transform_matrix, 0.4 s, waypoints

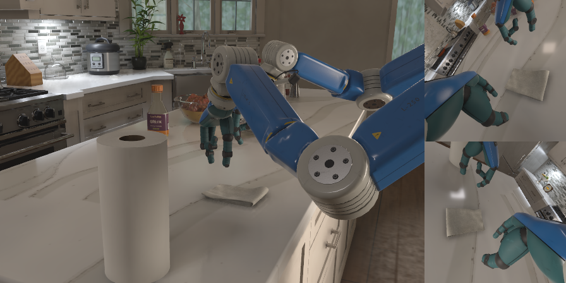R 587 -111 123, -12 -9 -99, 81 57 -15, 28, tips 15 17 124, 15 76 125, 6 44 74. L 592 99 123, -12 9 -99, -82 56 15, 27, tips 15 -18 125, 15 -76 125, 7 -44 74. Base. Camera 246 941 402, 38 -89 -25, -92 -40 1
right matrix: -0.575 0.809 -0.121 0.587 0.818 0.569 -0.087 -0.111 -0.002 -0.149 -0.989 0.123; gripper: 0.028; thumb: 0.015 0.017 0.124; index: 0.015 0.076 0.125; middle: 0.006 0.044 0.074
left matrix: -0.564 -0.817 -0.120 0.592 -0.826 0.557 0.088 0.099 -0.005 0.149 -0.989 0.123; gripper: 0.027; thumb: 0.015 -0.018 0.125; index: 0.015 -0.076 0.125; middle: 0.007 -0.044 0.074
base: 0.000 0.000 0.000

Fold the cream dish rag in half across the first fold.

right matrix: -0.575 0.811 -0.111 0.584 0.818 0.570 -0.079 -0.114 -0.001 -0.136 -0.991 0.126
left matrix: -0.571 -0.813 -0.112 0.590 -0.821 0.565 0.083 0.103 -0.004 0.139 -0.990 0.125; gripper: 0.028; thumb: 0.015 -0.017 0.125; index: 0.015 -0.077 0.125
